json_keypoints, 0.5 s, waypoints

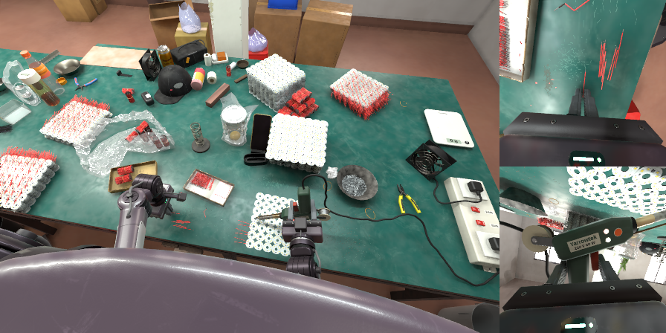R 426 -93 892, 97 4 -22, -11 95 -30, 54. L 356 376 762, 0 0 -100, -100 -3 0, 5. Base. Head 12 58. Camera 120 14 1567, 52 11 -85, 21 -98 0
{"right": {"points": [309.4, -97.5, 919.1, 430.3, -127.7, 903.5, 422.1, -57.3, 880.9]}, "left": {"points": [355.5, 375.1, 882.0, 342.9, 375.2, 762.0, 368.2, 376.1, 762.0]}, "base": [0.0, 0.0, 0.000], "head": [0.210, 1.011]}

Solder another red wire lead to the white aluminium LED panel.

{"right": {"points": [309.9, -96.1, 918.6, 430.2, -122.6, 901.9, 423.5, -61.4, 882.1]}, "left": {"points": [354.7, 374.8, 880.1, 345.4, 375.3, 760.0, 365.4, 375.7, 760.1]}, "base": [-0.1, -0.1, 0.000], "head": [0.208, 1.010]}
